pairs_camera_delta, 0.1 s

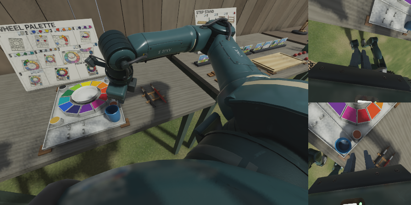R -118 -22 424, -20 41 89, 15 -89 44, 26. L -392 144 217, 27 59 76, 88 -47 5, 9. Base. Head -39 46. Camera 388, 0 -70 -72

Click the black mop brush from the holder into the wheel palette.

R: position x=+6 y=-7 z=+5 rotation rx=+0.5 ry=-3.4 rz=-9.2 | L: position x=+0 y=+0 z=+0 grip=+1 | head pan=+0.1 tilt=+0.0
